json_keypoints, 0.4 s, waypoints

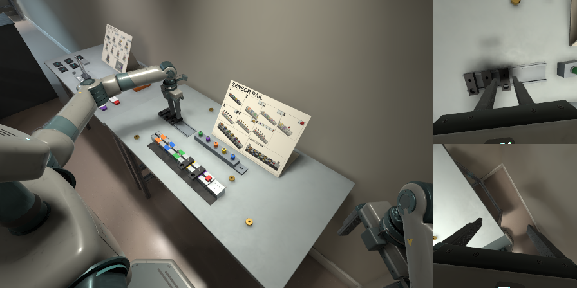R 525 -498 244, 0 0 -100, -65 -76 0, 128. L 692 475 59, 0 0 -100, 0 -100 0, 44. Base. Camera 174 -387 814, 48 51 -71, 71 -70 -1
{"right": {"points": [524.7, -498.3, 364.3, 573.0, -442.2, 244.3, 476.4, -554.3, 244.3]}, "left": {"points": [691.6, 475.2, 179.5, 691.8, 443.2, 59.5, 691.8, 507.3, 59.5]}, "base": [0.0, 0.0, 0.000]}

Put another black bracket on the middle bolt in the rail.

{"right": {"points": [525.3, -499.6, 363.7, 573.3, -442.9, 243.9, 477.0, -555.2, 243.5]}, "left": {"points": [690.4, 476.7, 145.5, 690.3, 444.6, 25.5, 690.4, 508.7, 25.5]}, "base": [0.0, 0.2, 0.000]}
